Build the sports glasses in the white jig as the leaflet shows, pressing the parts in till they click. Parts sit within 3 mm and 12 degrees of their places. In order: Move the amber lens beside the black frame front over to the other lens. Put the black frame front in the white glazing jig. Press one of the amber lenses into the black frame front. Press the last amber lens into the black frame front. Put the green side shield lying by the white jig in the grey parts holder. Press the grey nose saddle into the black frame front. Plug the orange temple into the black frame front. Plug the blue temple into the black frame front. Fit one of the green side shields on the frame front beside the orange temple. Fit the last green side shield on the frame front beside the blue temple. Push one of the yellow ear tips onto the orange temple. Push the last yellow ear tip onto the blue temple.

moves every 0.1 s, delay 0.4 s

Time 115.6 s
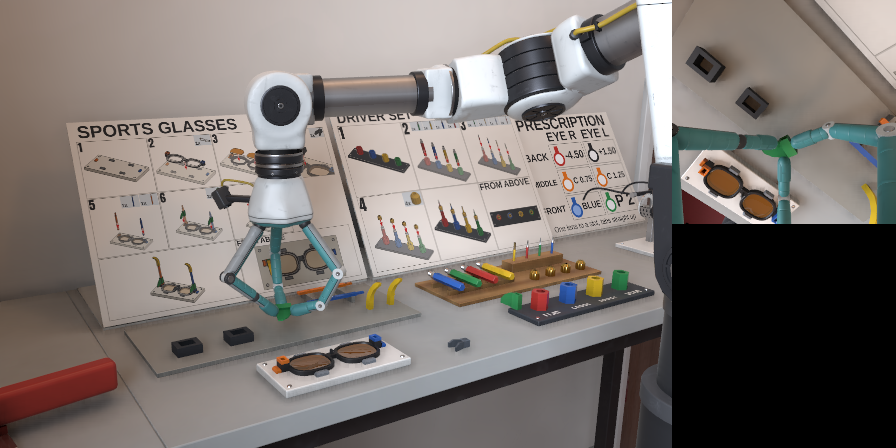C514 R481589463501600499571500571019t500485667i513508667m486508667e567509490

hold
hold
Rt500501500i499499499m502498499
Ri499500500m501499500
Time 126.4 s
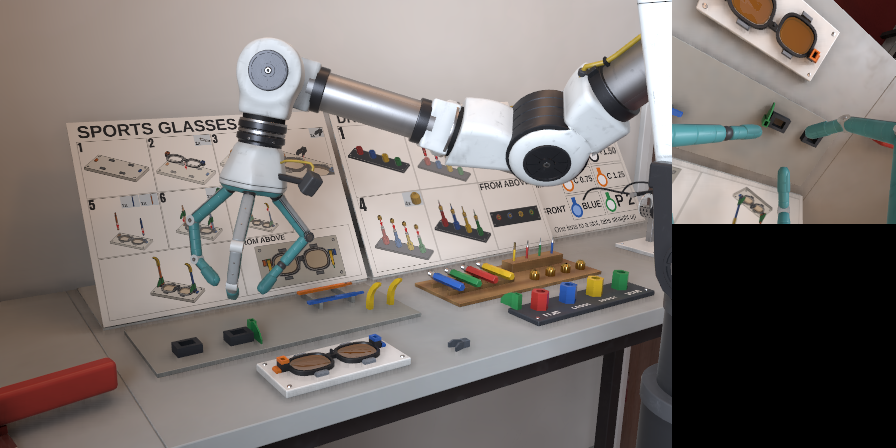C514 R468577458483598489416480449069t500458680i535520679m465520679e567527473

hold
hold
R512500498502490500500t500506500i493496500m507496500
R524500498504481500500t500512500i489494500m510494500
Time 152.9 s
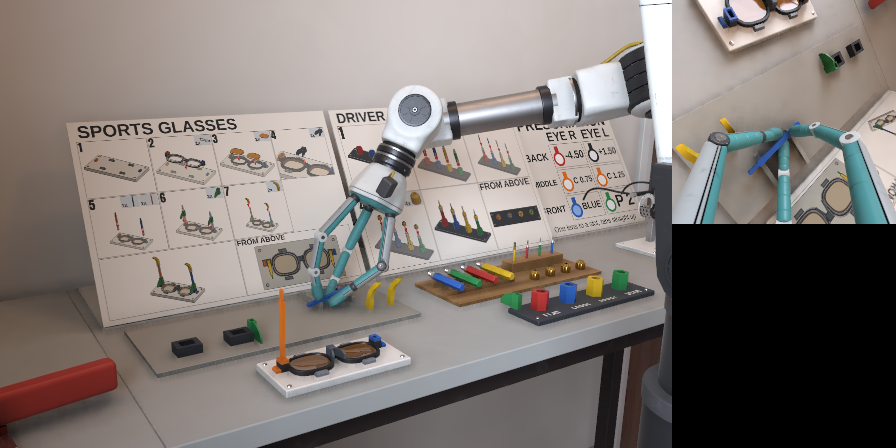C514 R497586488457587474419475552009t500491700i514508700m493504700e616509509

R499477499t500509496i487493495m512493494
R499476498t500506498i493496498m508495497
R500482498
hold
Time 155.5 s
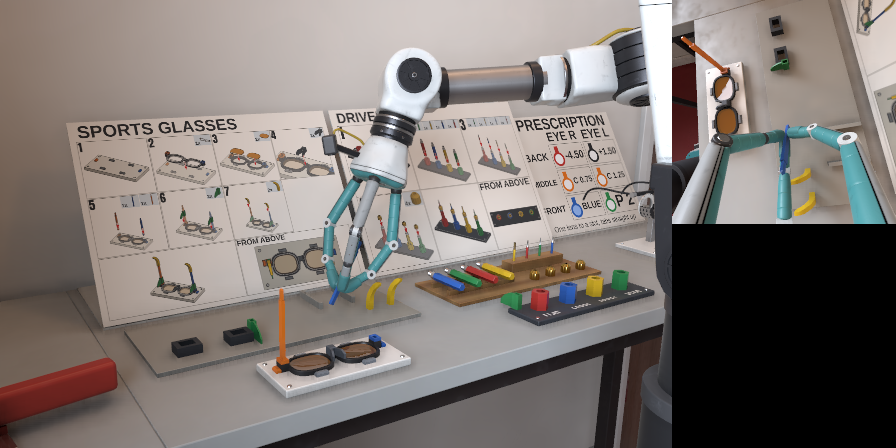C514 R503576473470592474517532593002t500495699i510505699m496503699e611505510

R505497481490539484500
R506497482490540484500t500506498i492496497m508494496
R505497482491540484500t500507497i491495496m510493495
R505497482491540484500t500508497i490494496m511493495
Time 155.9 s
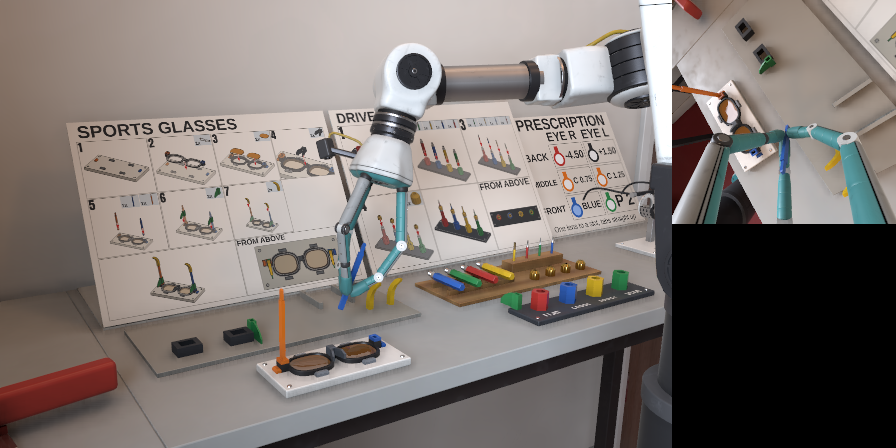C514 R505576468475593474559536572001t500495699i510505699m496503699e609506510

R505497482492540484500
R505497481492540485500i490495496
R505497481493540485500
R505497481494540484500
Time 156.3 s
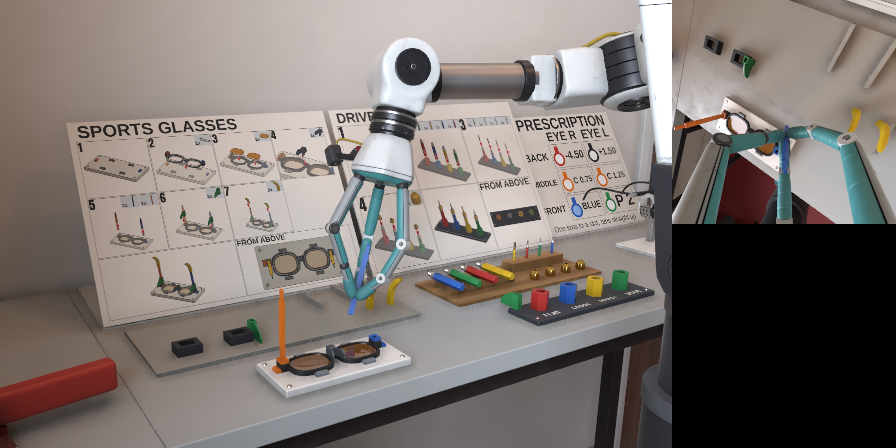C514 R507575463479594474589529536001t500495698i510505699m496503699e607507509

R505498482494539484500
R504502484495535486500
R504505486496529489500
R503505490498519493500t500505499i494497498m507495497
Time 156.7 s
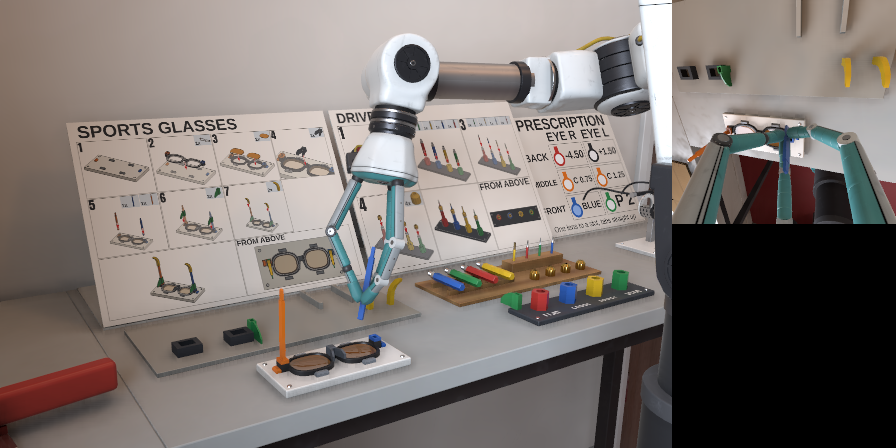C514 R509574457484595474599515493001t500496698i510505699m496503699e604508507

R502503494499510496500
hold
hold
hold
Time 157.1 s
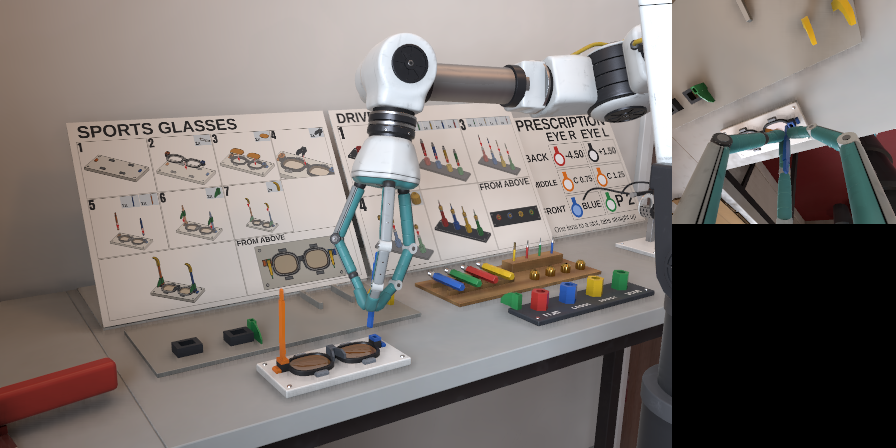C514 R511575453488596474590499457001t500496698i510505699m496503699e601510506

hold
R499498493511499497500
R498498489520498495500
R497497488521498495500
hold
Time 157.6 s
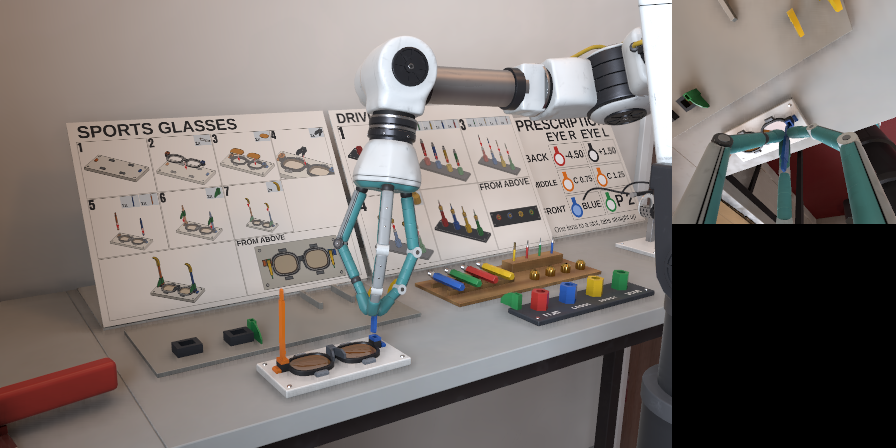C514 R511576452489596474588497452002t500495699i510505699m496503699e601511505

hold
hold
hold
hold
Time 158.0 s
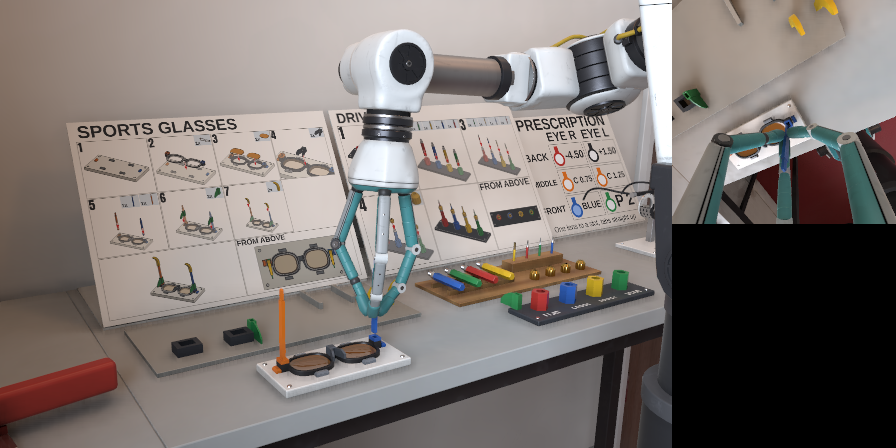C514 R511576450493599490588501453001t500495699i510505699m496503699e593508504

R500501499501501499500i493496497
R500502499502502499500t500506497i492496497m508494496
R500505499
R501506499
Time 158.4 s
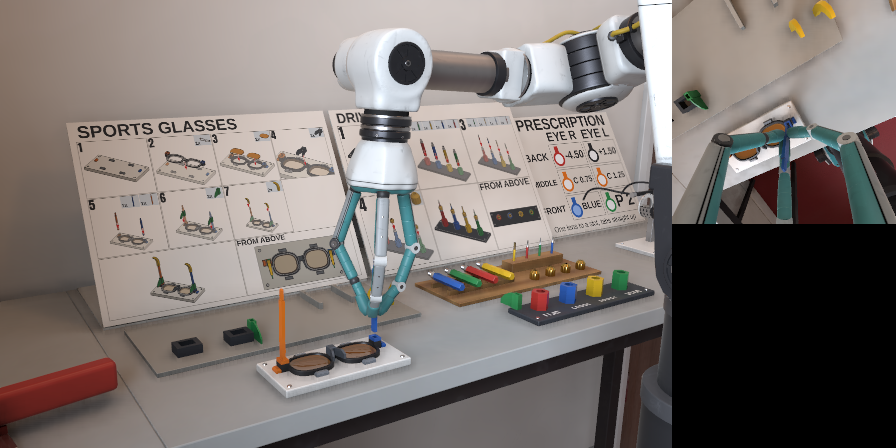C514 R511576450494600493588502453001t500495699i510505699m496503699e590507504

R501508499
R500508499
R500509499
R499508499
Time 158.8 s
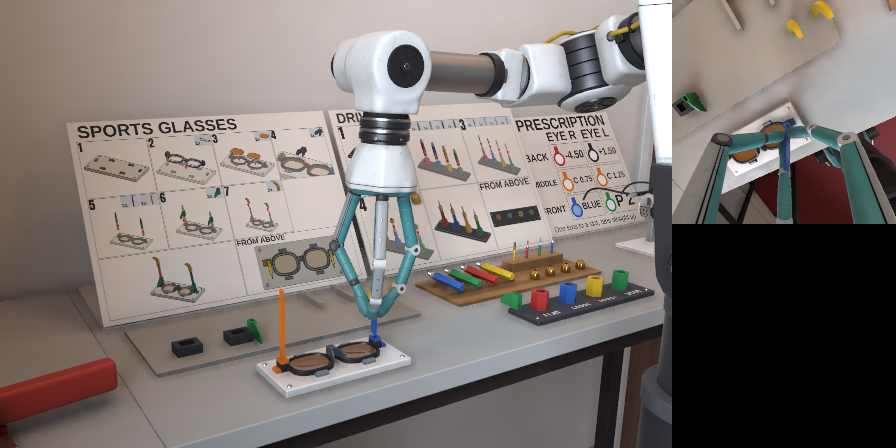C514 R511577451494600495588502452001t500495698i510505699m496503699e589507503

R500506499
Rt500506498m509494496
Rt500508498i491495497m510493496
Rt500509497i489494496m512492495
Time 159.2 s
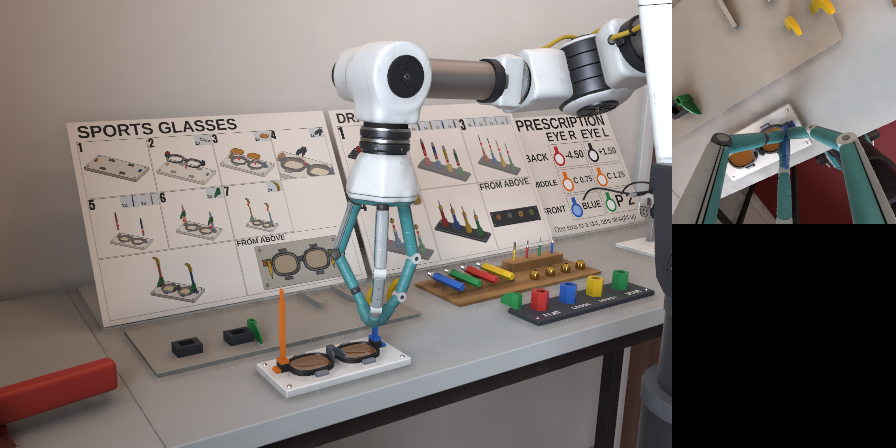C514 R511580451495600495587502452000t500496698i509505698m497503698e590508503

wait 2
R500500499
R500499499
Rt500504498i493496497m507495496
Rt500495500i499500500m497501499
Rt500489501i504503501m491505501
Rt500489501i505504501m490505501
Rt500492501i506503501
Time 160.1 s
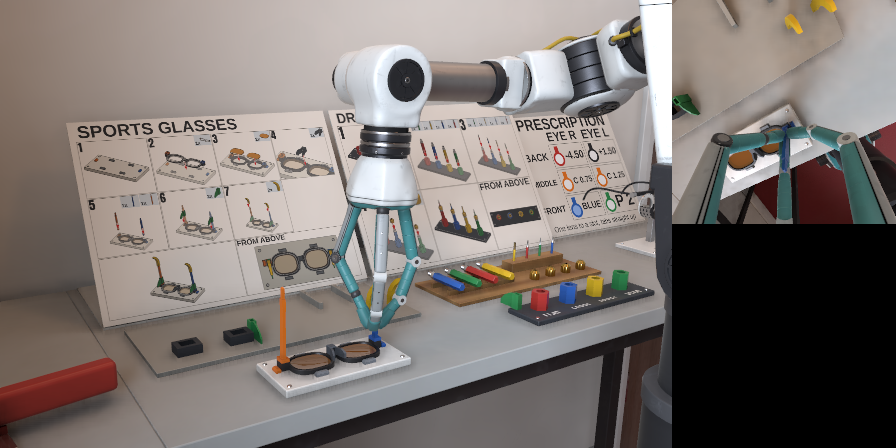C514 R511580451494600495587502452000t500496698i509505698m496503699e590509503

Ri503501501
Rt500499500
R500498499i499500500
R500492499t500501500
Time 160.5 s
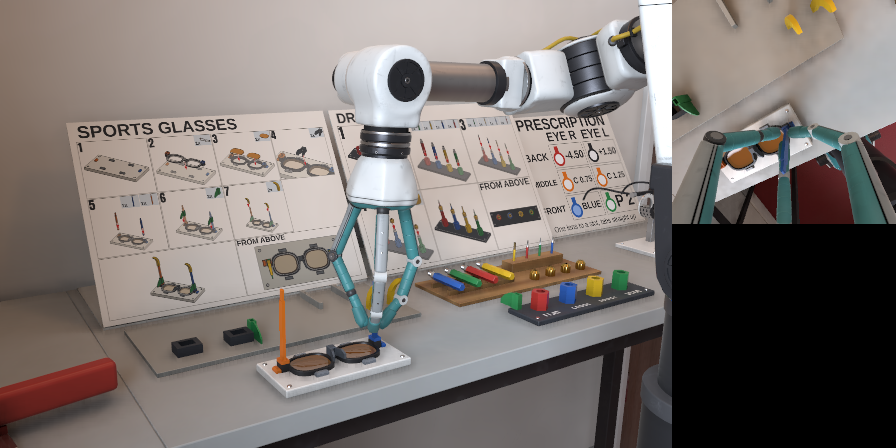C514 R511580451494600495587502452015t500486699i512507699m489507699e590509503

R500484500
R500478500
R501478500
R501484499
hold
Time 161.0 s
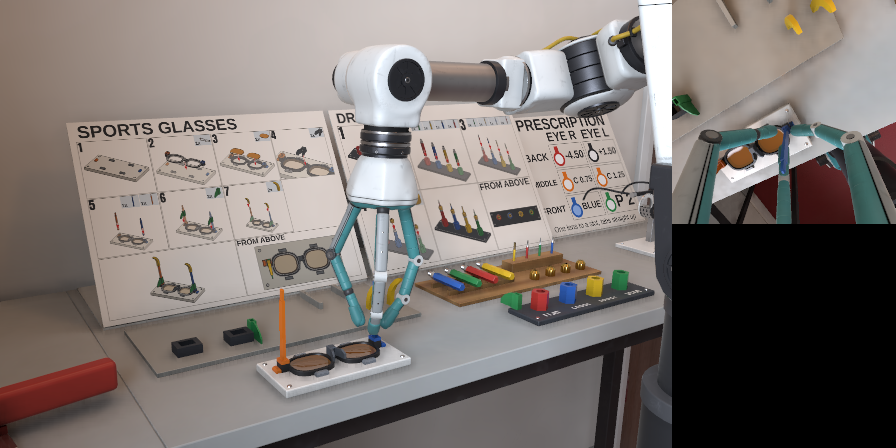C514 R511580451494600495587502452021t500483699i514508700m486508699e590508503

hold
hold
hold
R500485499500502500500t500499500
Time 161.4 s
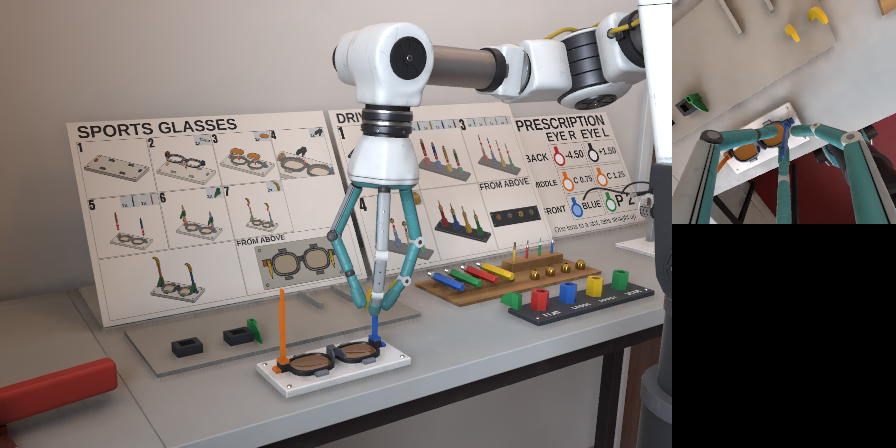C514 R512574451494600495587503452020t500484699i514508700m486508699e589506504

R497471499500504499500
R487458502500508499500
R473455505501512498500
R456465510501515497500
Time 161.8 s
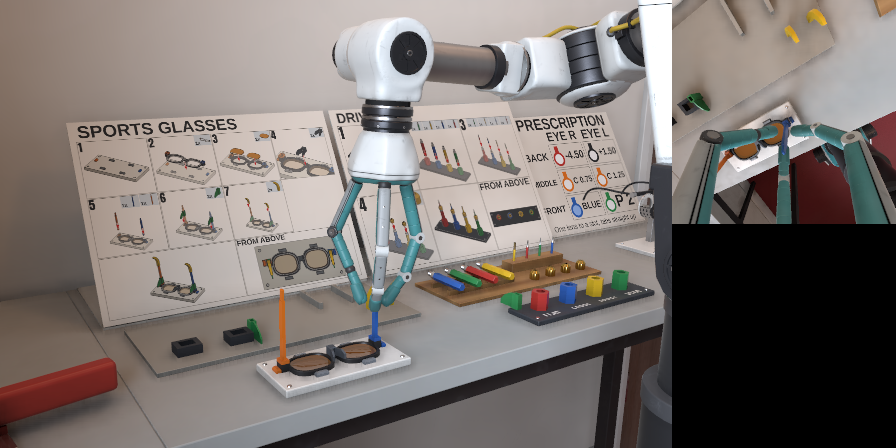C514 R512573451494600495587502452020t500484699i514508700m486508699e589505504

R442477513501516497500
R434489515501517497500
R431497516501517498500
R433507516502517499500
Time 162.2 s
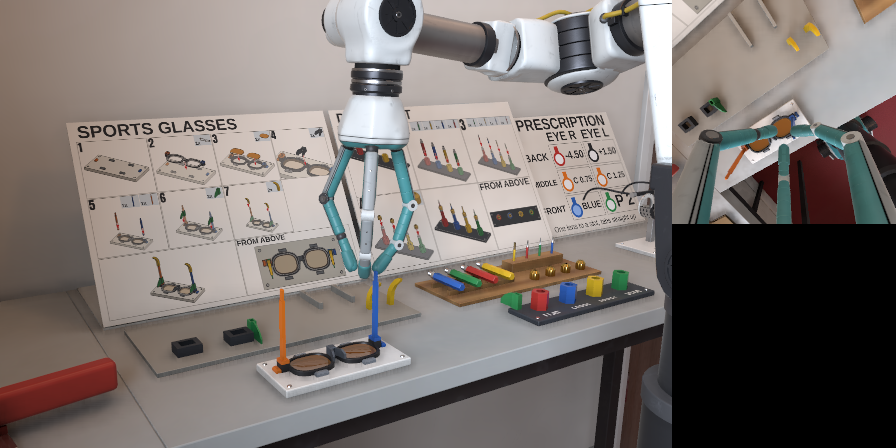C514 R507561452495600496583502444021t500483699i514508700m486508699e585501505

R439519515502516499500
R454537511502516499500
R472552507502516499500
R487556503502514500500
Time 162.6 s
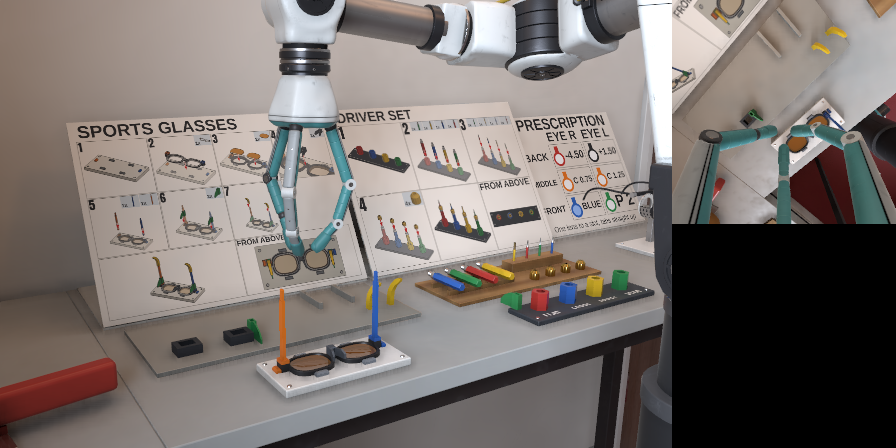C514 R487558457498600497571499430021t500483699i514508700m486508699e570495498

R496549501502510500500
R499532500502506500500
R500517498
hold
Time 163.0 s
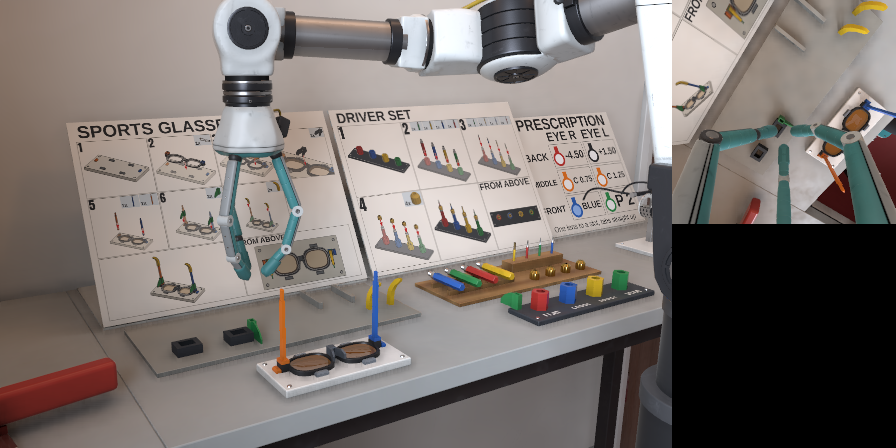C514 R473569461500600498558498418021t500483699i514508700m486508699e559496489

hold
hold
hold
R500504499500500501500
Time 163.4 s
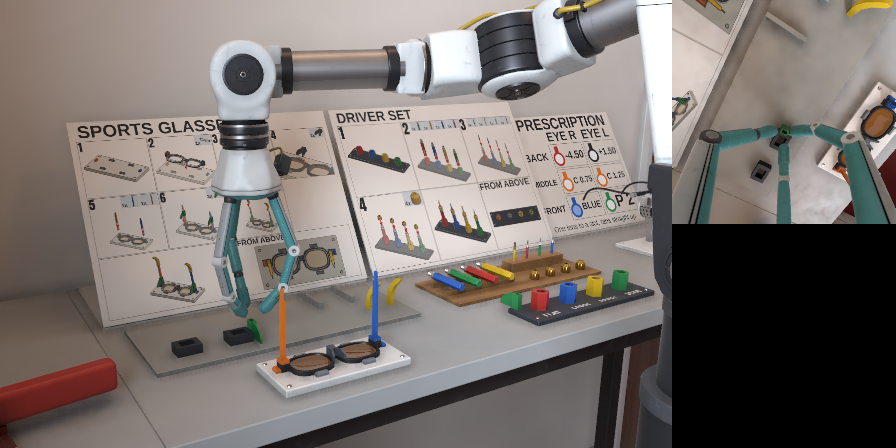C514 R472579461501600500552499415021t500483699i514508700m486508699e558501486

R501509499
R501513499
R501513499
R500509499
hold
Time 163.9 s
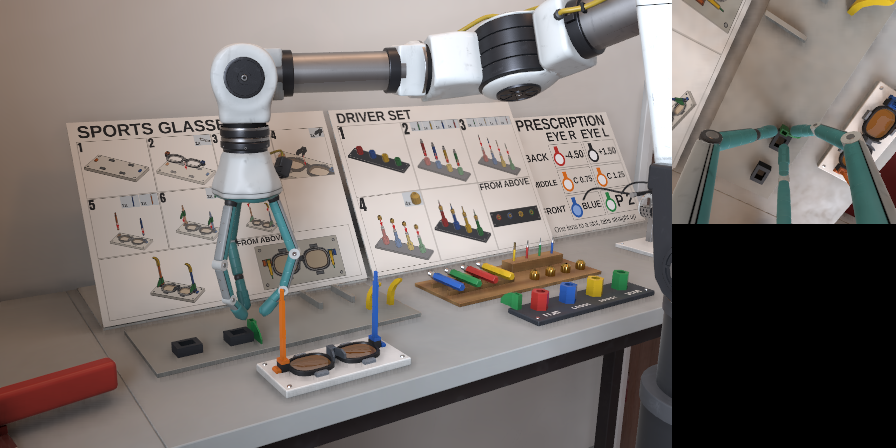C514 R472580461500600500552500414021t500483699i514508700m486508699e558502485

hold
R500500498t500502500i498498500m502499500
Rt500505500i496497500m504498500
Ri496497500
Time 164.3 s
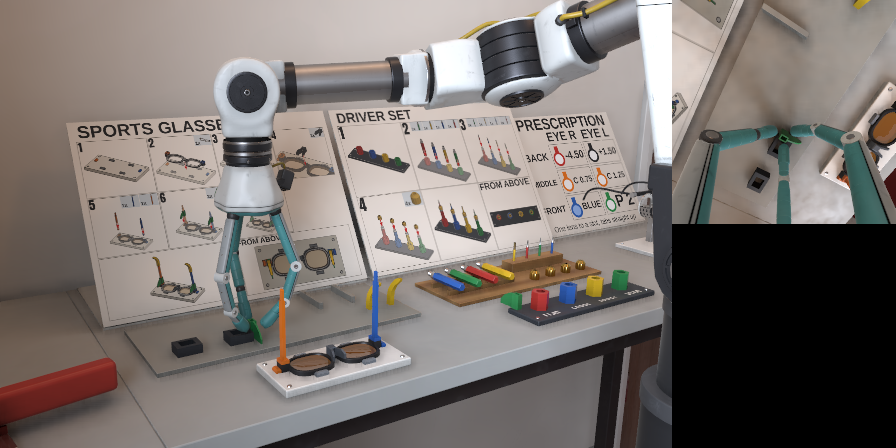C514 R473584461500600500552500414021t500483699i514508700m486508699e559504485

Rt500504500i495498500m500501500
Rt500505500i495498500
Ri495498500
R500499499t500501500i499499500m501500500
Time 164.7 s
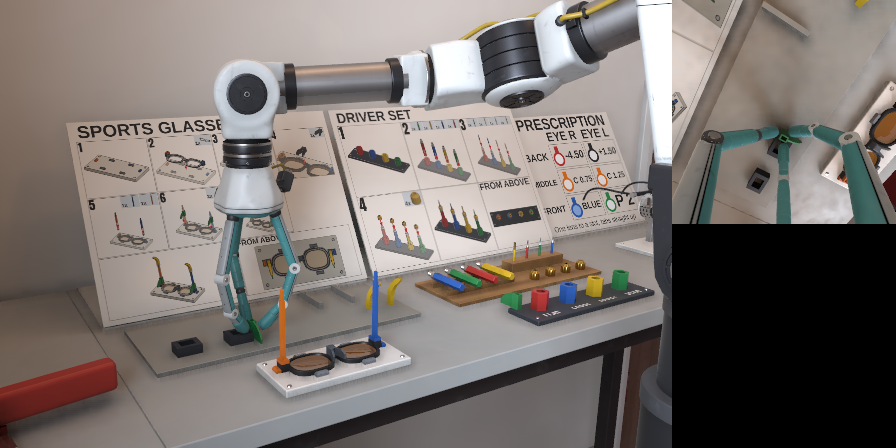C514 R473585461500600500552500414015t500486699i512506700m487507700e559504485

R500494499t500503498i494496497m508496497
R500489499
R500485499i495497498m506497498
R500485499m503499500
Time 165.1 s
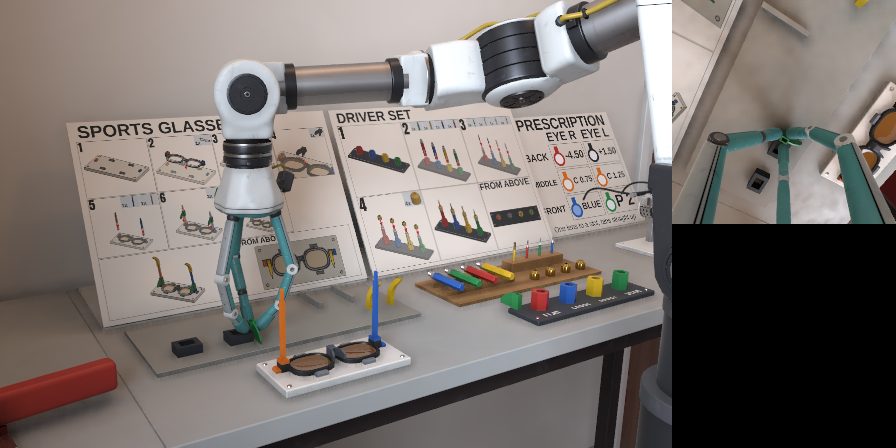C514 R473585461500600500552500414011t500491700i508505700m486507699e559504485

R500489498
R500493499i495498498
Rt500502500m504498499
hold
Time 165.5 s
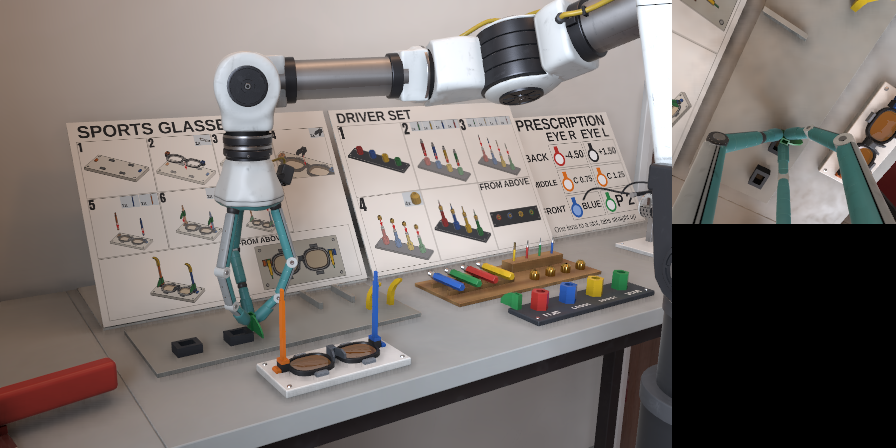C514 R473582461499600500552500414007t500492698i507503699m489506698e559503486

hold
hold
R500488497m505498498
R501475496498501501500t500503499i495498498
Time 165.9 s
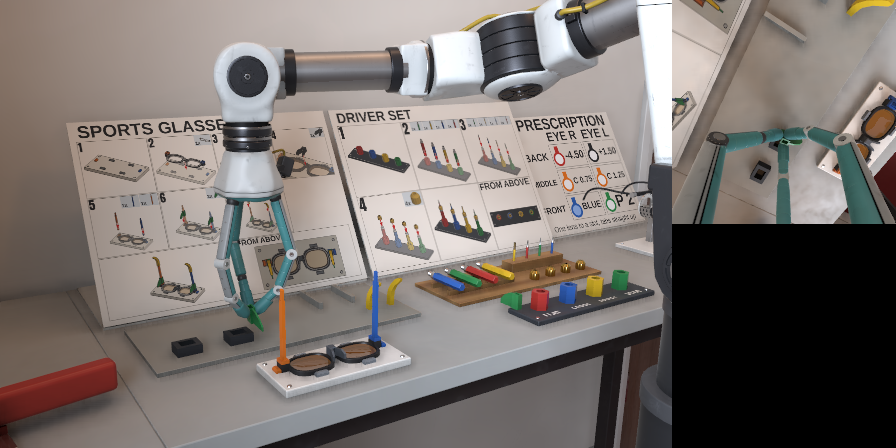C514 R473580461500600500552500414006t500492698i507503699m488506699e559502486

R503458494497501502500
R505447492495501503500
R507441488494501503500i494498498
R510443481494501503500
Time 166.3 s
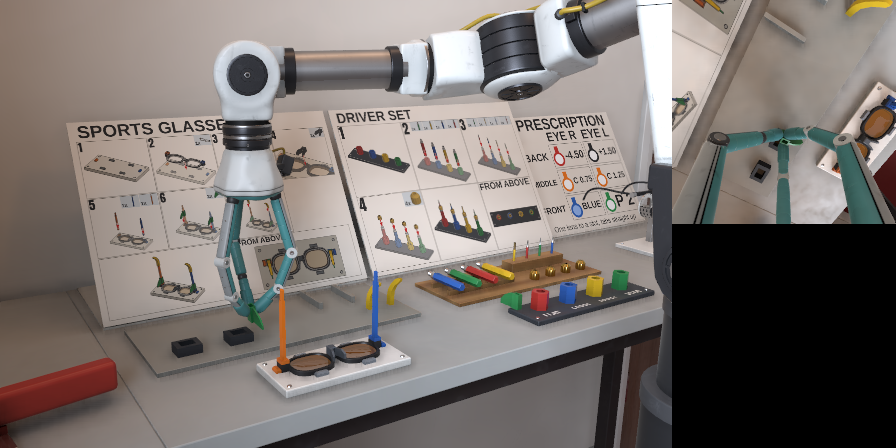C514 R473578461500600500552500414006t500492699i507503699m488506699e559501486

R515454470494501502500
R521469458494501502500m505497498e509505505
R525486450494501502500
R526499448494501502500i494497498
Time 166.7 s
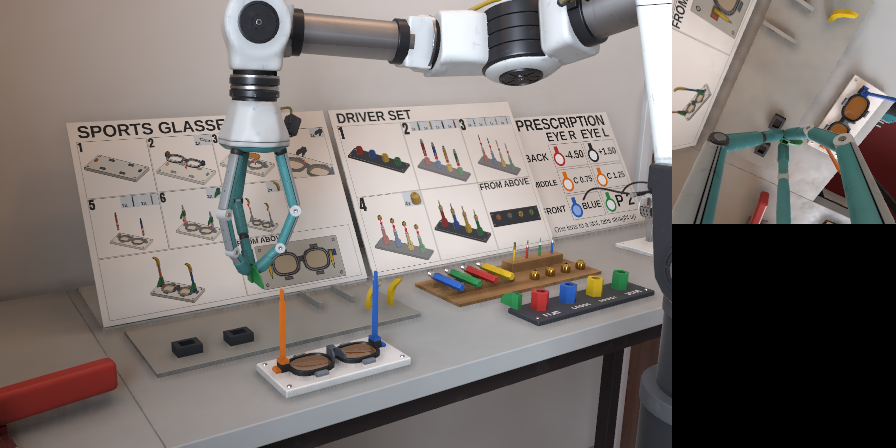C514 R474563458496600494551497414006t500492699i506503699m488506699e561497490

R521510458495501502500
R515517469495500501500
R508515482m506498499
hold
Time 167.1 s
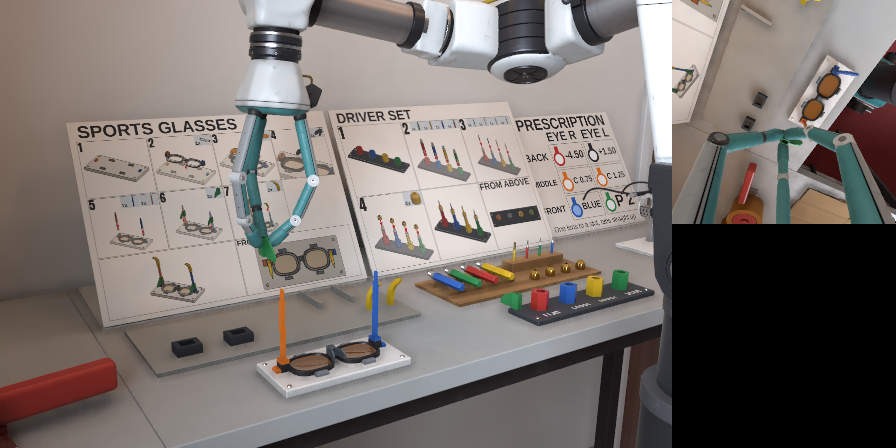C514 R480553446493599488550493414006t500492699i506503699m488505699e564496493

hold
hold
hold
hold
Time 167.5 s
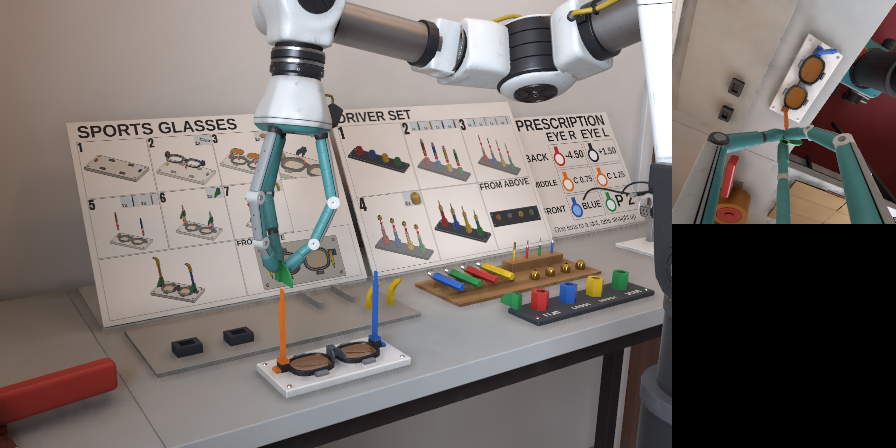C514 R485557436492598484550490414006t500492699i506503699m488505699e566502492

R498500498503500496500
R497501497505501492500
R497504496505501492500
R497508497
R499510498
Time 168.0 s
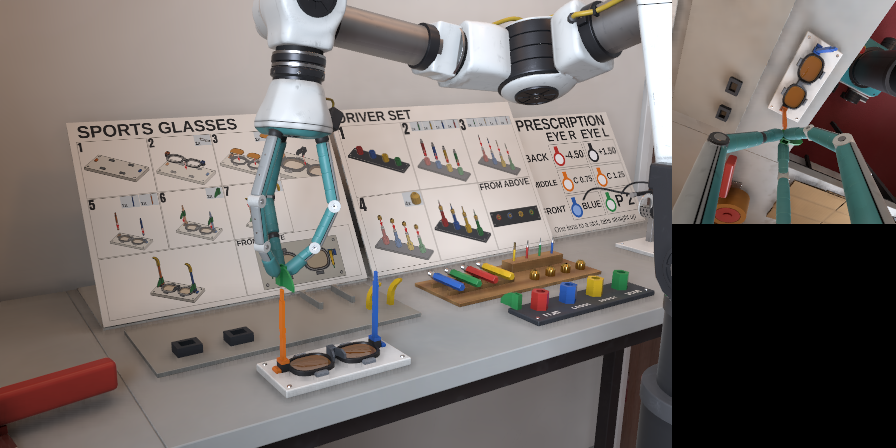C514 R485558436492598483550489414006t500492699i506503699m489505699e567503492

R500511499
R500512499
R500512499
R500515499
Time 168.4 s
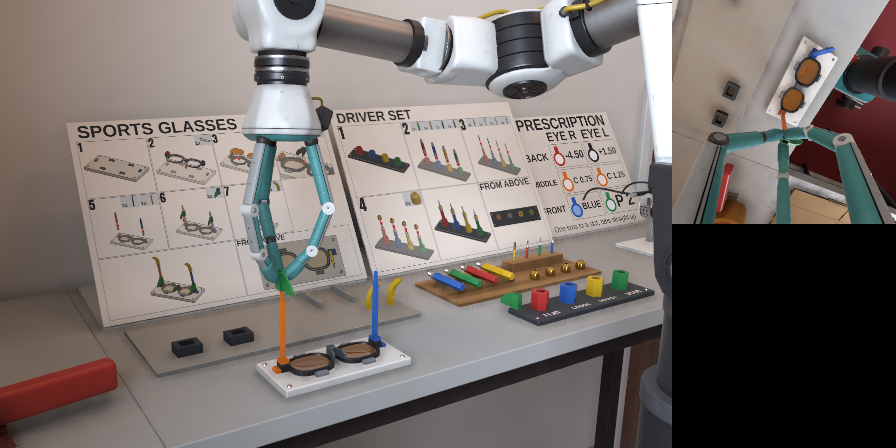C514 R485560435499599488548490413006t500492699i506503699m489505699e562501489

R500518499
R500522499
R500526498
R500528498
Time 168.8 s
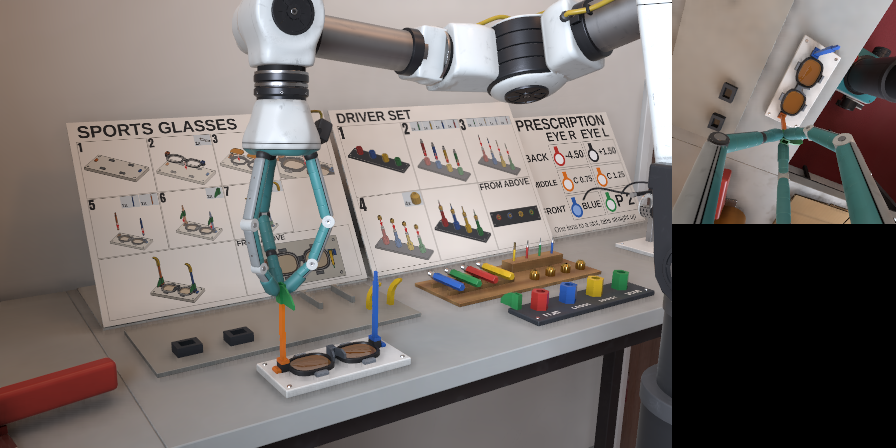C514 R485564436499599488548490413006t500492699i506503699m489506699e562503488

R500529499
R500526499i494498498m505497498
R500523499
R500515499
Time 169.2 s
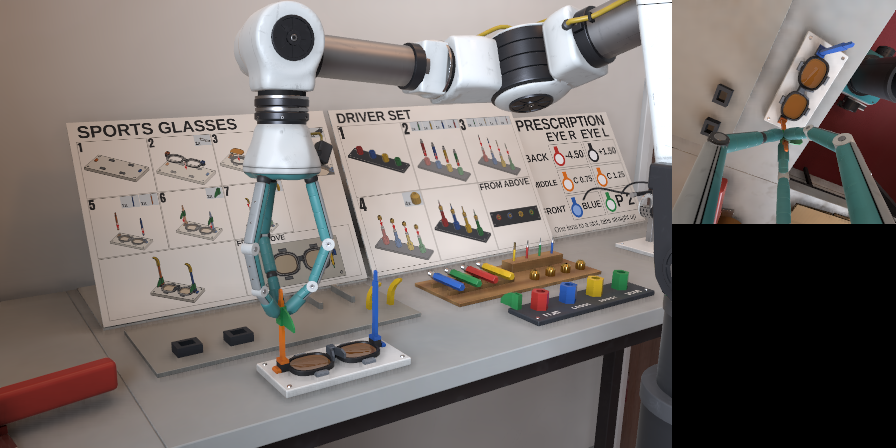C514 R485571435499599488548490413006t500492699i507503699m489505699e563505488

hold
hold
hold
hold
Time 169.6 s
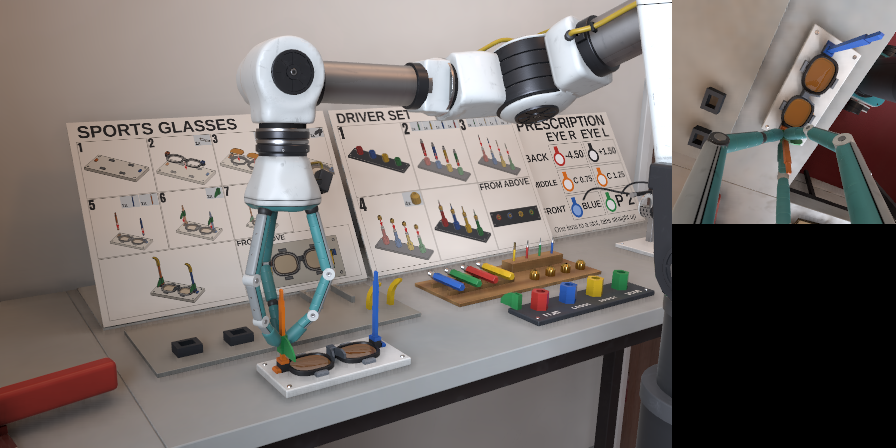C514 R485579436499599488548490413005t500492699i507503699m489505699e564509486

Rt500502499i497499499m503499499
Rt500500501i500500501m500500501
Rt500499500i501501500m499501500
Rt500498500i501501500m499501500
Rt500497499i502501499m498501499
Rt500497500i503502500m497501500
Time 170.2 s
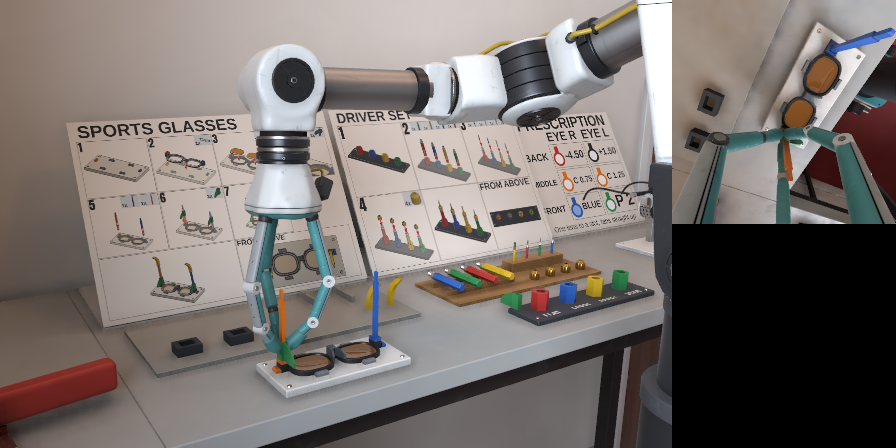C514 R485580436499599488548490413005t500492699i507503699m489505699e564510486

Rt500494500i506504500m496503500
Rt500495501m498502500
Rt500496501i504503500m500501500
hold
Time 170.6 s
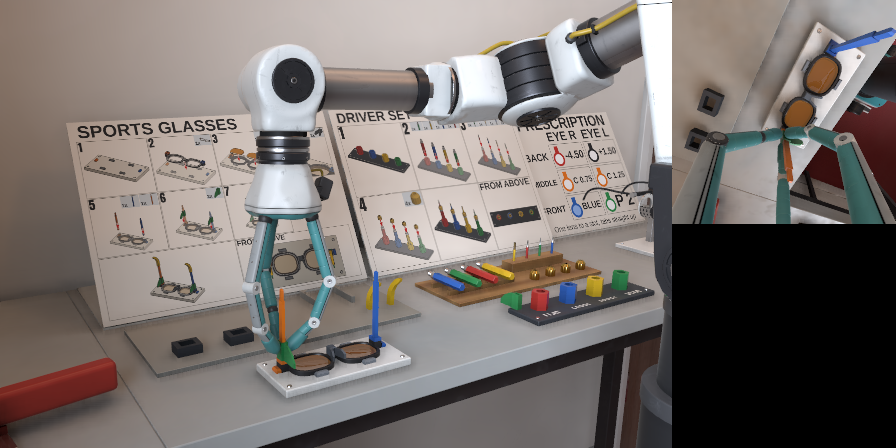C514 R485580436499599488548490413009t500490699i508503699m487506699e564510486

R500494498t500499500m501500500
R500484498
R500469499
R499456499
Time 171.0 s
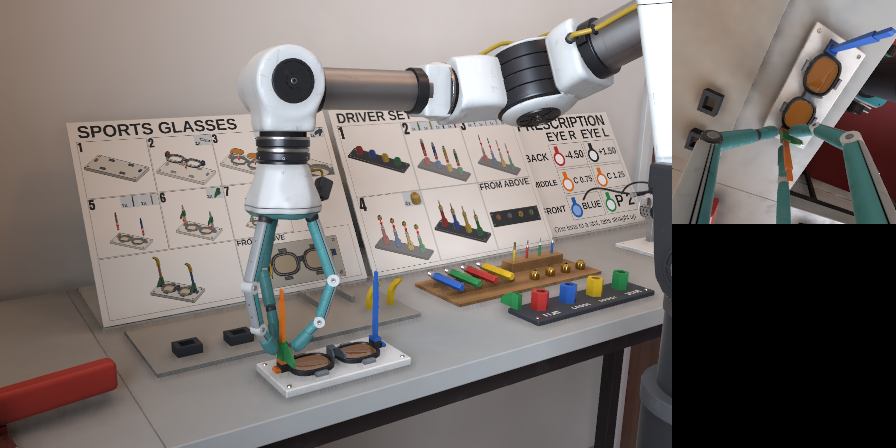C514 R485580436499599488548490413021t500484699i514508699m484508699e564510486

R499451499
R500454498
R500466499
R500479498
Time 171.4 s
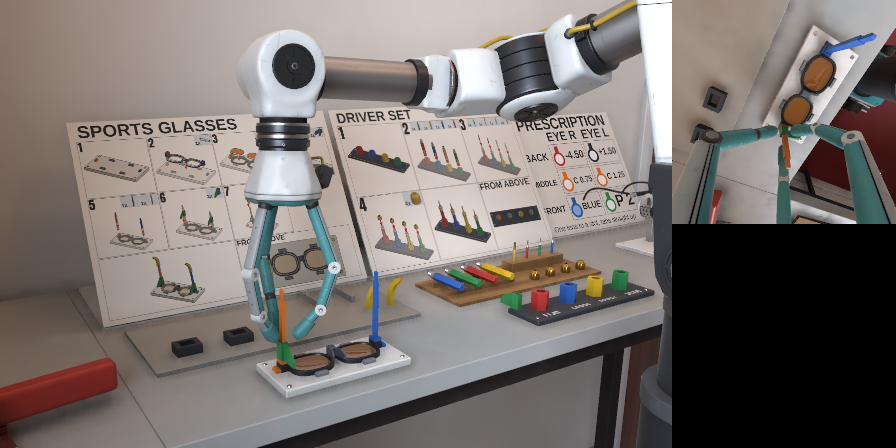C514 R485575436499599488548490413021t500483699i515508699m485508699e564509487

R500490499
hold
hold
hold
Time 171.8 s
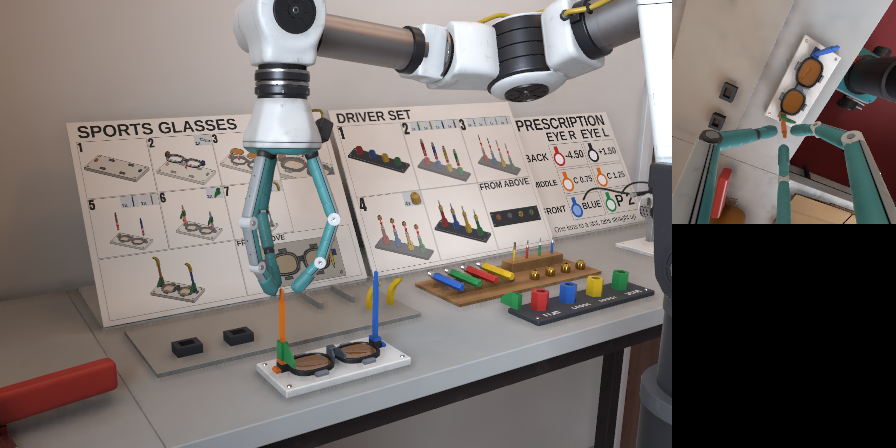C514 R485562436499599488548490413021t500483699i515508699m485508699e562502489

R512495506501504499500e509503506
R525492514501508499500
R541489524502513498500
R551489531502516498500
R558491535502517498500
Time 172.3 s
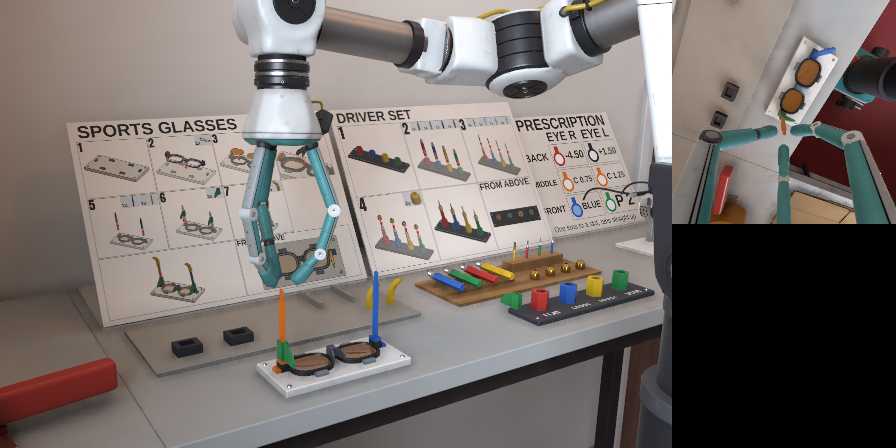C514 R485560436499599488548490413021t500483699i515508699m485508699e562501489

R561494537502518497500e557491536
R562497537502519497500e561488535
R561498537503519497500
R562499536502519497500
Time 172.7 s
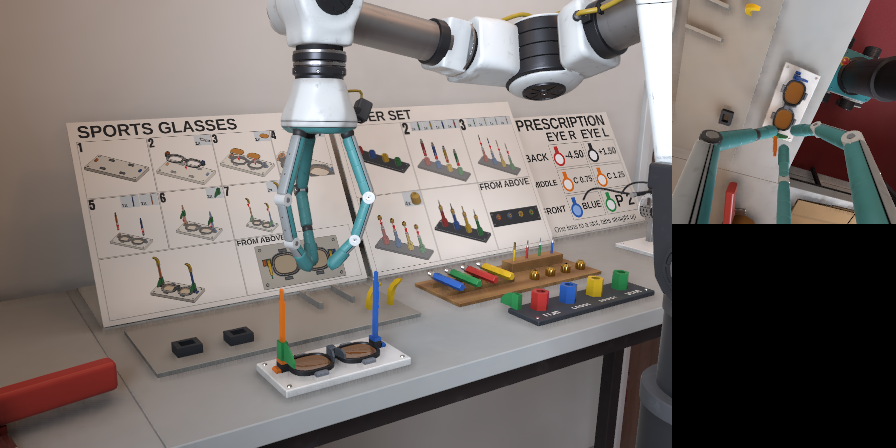C514 R497558443499599490536491407021t500483699i515508699m485508699e570502495

R561499536502519498500
R562499537502519498500
R562500536503519498500
R562501536503519498500
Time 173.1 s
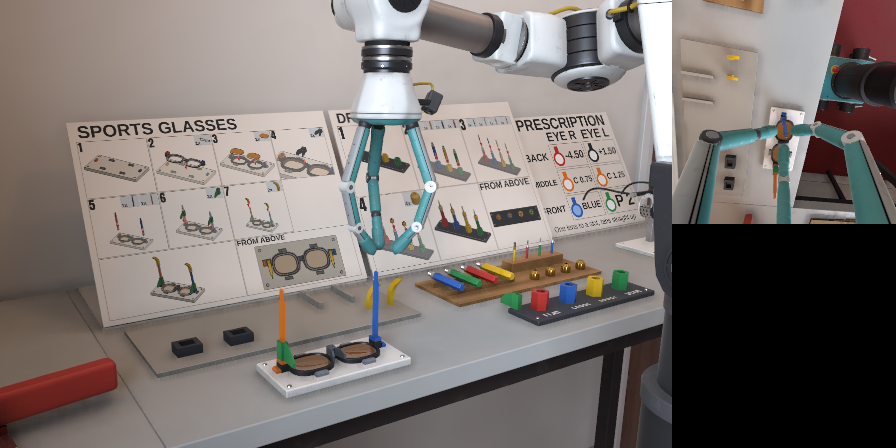C514 R516557456499600493516493402021t500483699i515508699m485508699e589500507

R560505536503519498500
R557516534502519498500
R553528531502519498500
R546541527502519498500
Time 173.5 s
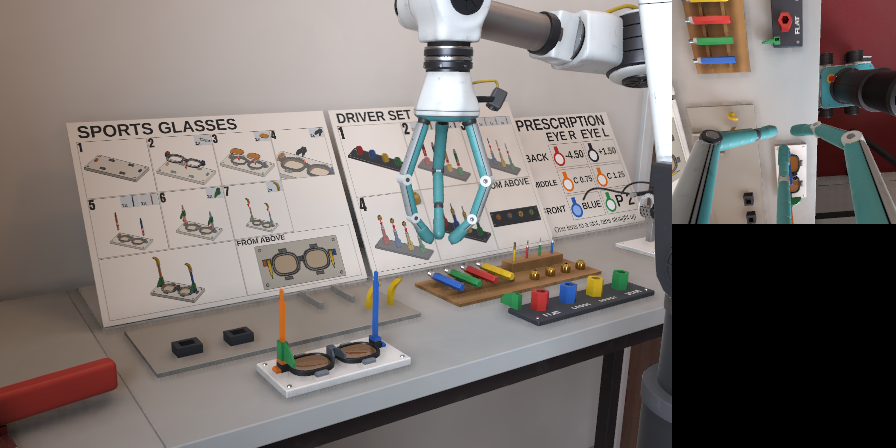C514 R536557468499600495495495400021t500483699i515508699m485508699e611499513

R540549523503518499500
R530549517503516499500
R522543512502512499500
R512528506
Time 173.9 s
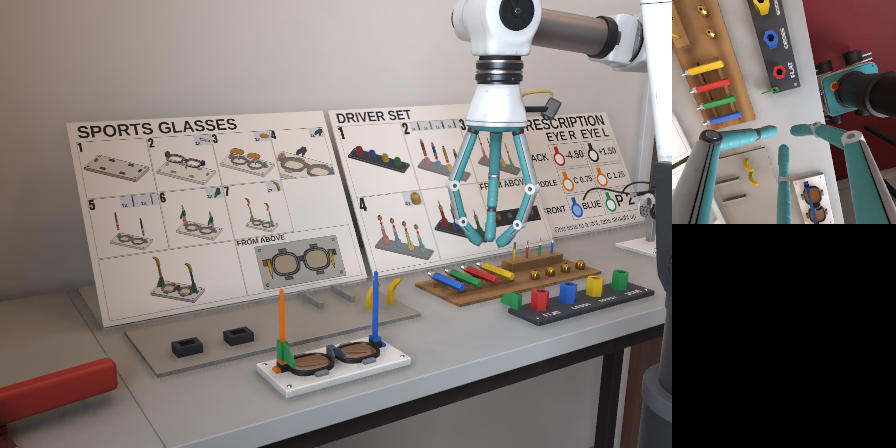C514 R554562480499600497474497403021t500483699i515508699m485508699e634498513

hold
R502505500
hold
R500500499
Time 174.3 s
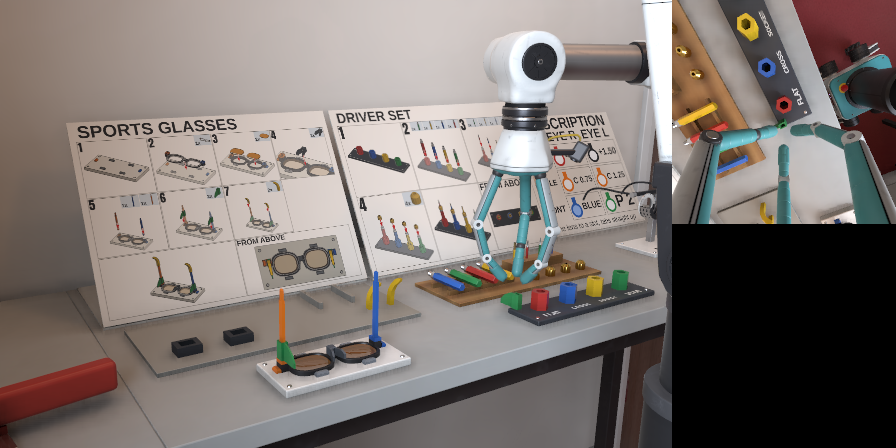C514 R563577486500600500459500409021t500483699i515508699m485508699e648501509

hold
hold
hold
R499498499
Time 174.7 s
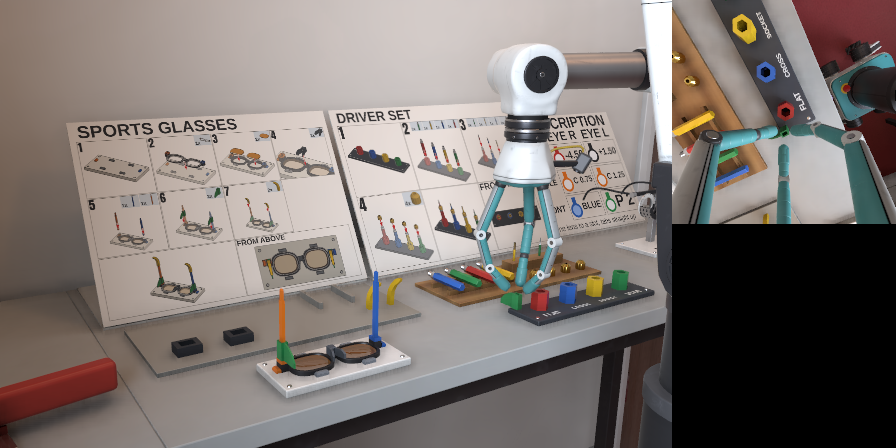C514 R564580486501600500457500410021t500483699i515508699m485508699e650502508

hold
hold
R500503498501501501500
R500507498
R500511498e504500499
R500511498
R499508499
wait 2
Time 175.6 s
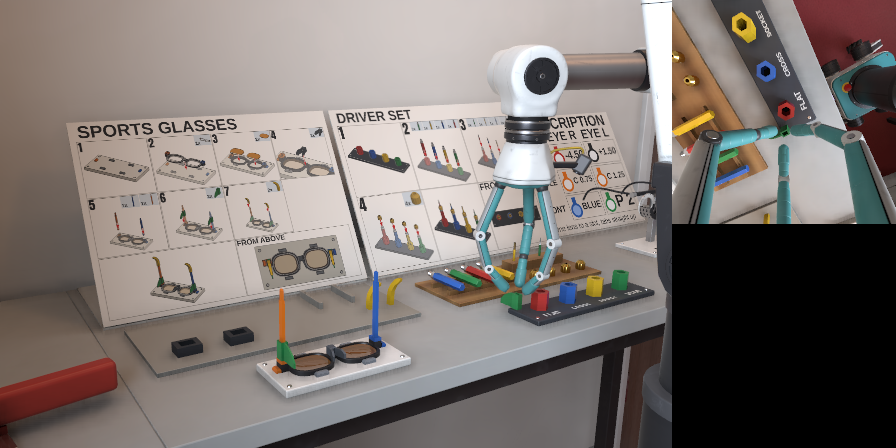C514 R564581486500600500457500410021t500483699i515508699m485508699e650502508

R500500498t500502500i498499500m502499500
Rt500504500i496498500m504498500
Rt500504500
Rt500504500i496498500m504498500
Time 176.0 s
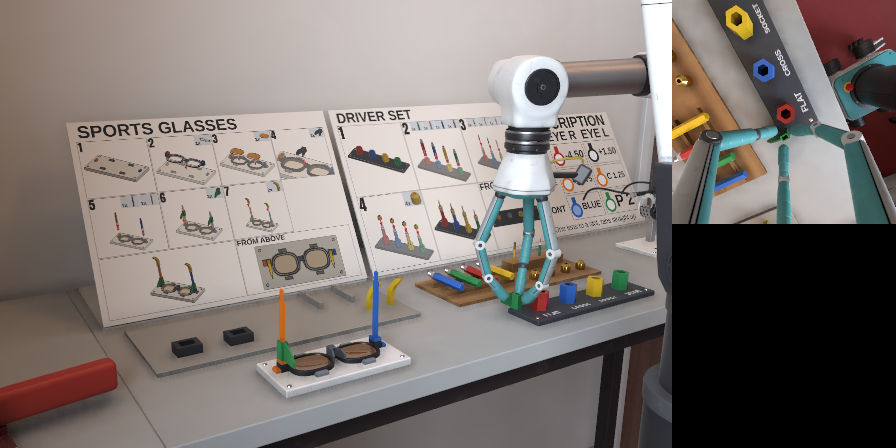C514 R564584486500600500457500410021t500483699i515508699m485508699e650503508

Rt500504500i496498500m504498500
Rt500504500i496498500m504498500
R500498499t500501500i496498500m500500501
R499494499t500503499i496498498m504497498
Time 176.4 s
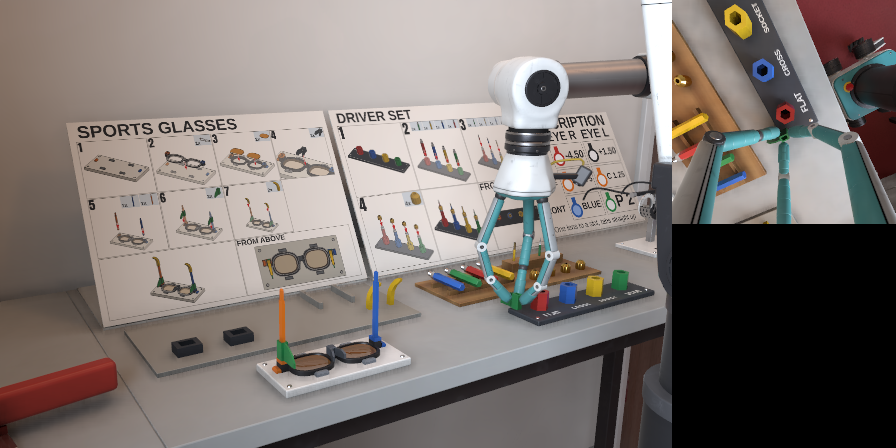C514 R564584486500600500457500410013t500487699i511506699m489506699e650503507

R499489499t500504498i494497497m507496497
R499485499t500506498m509495496
R500484499i496498499m507495497
R500488499
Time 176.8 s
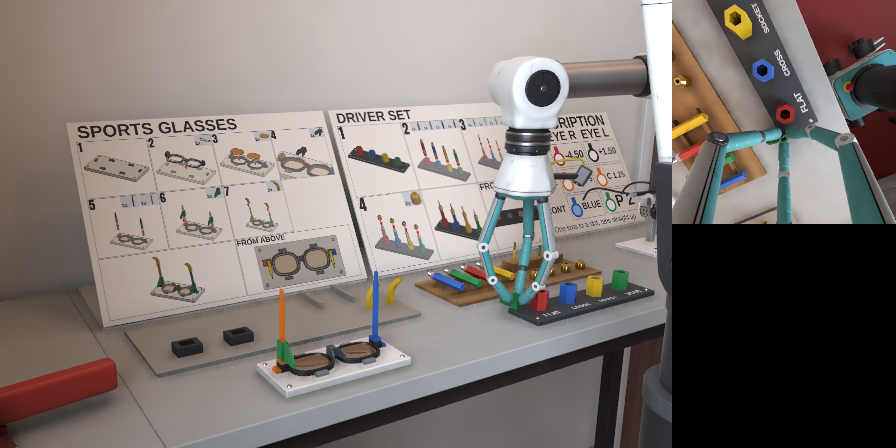C514 R564584486500600500457500410009t500489700i508505700m490506700e650503507

hold
Rm506494498
hold
hold
